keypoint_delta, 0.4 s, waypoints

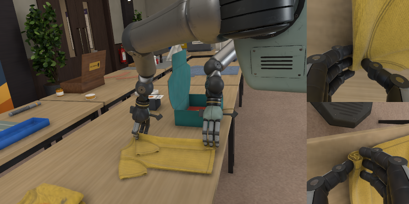R 193 451 837, -16 91 -39, -34 -42 -84, 13, tips 0 -16 143, 23 11 146, 0 15 147, -23 9 146. L -111 449 962, -23 97 9, -37 0 -93, 12, tips 0 14 143, 23 -13 146, 0 -15 147, -23 -11 146. Base. Camera 480, -3 30 96, 100 9 0

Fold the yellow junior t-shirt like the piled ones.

R499499500512514530488485471t500482502i500521501m500517500r500523501 L500498500487500466514500533t500519501i500482501m500483500r500479500 B500500500
